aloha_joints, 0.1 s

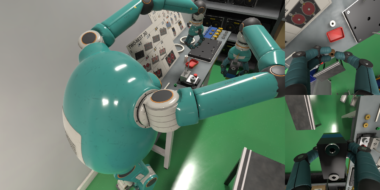R joints 100 55 -74 84 101 -93 -62, 525 -169 1037, 0 2 -100, -39 92 2, 32, tips 0 -25 145, 12 24 146, -12 24 146. L joints 116 36 -118 51 -49 73 12, 624 151 999, 4 -2 -100, 96 -26 4, 7, tips 0 13 129, 12 -11 130, -12 -10 131. Torso joints 476. Base. Camera -222 -502 1619, 40 59 -70, 80 -60 -4
[2.031, 0.621, -2.051, 0.883, -0.850, 1.278, 0.209, 0.05, 0.000, 0.013, 0.129, 0.012, -0.011, 0.130, -0.012, -0.010, 0.131, 1.752, 0.961, -1.291, 1.471, 1.758, -1.615, -1.074, 0.25, 0.000, -0.025, 0.145, 0.012, 0.024, 0.146, -0.012, 0.024, 0.146, 0.476, 0.000, 0.000, 0.000]

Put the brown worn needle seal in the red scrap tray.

[1.943, 0.569, -2.074, 0.751, -0.840, 1.223, 0.363, 0.04, 0.000, 0.012, 0.128, 0.012, -0.010, 0.130, -0.012, -0.010, 0.130, 1.754, 0.961, -1.290, 1.470, 1.760, -1.618, -1.073, 0.13, 0.000, 0.000, 0.135, 0.012, 0.003, 0.139, -0.012, 0.001, 0.137, 0.476, 0.000, 0.000, 0.000]
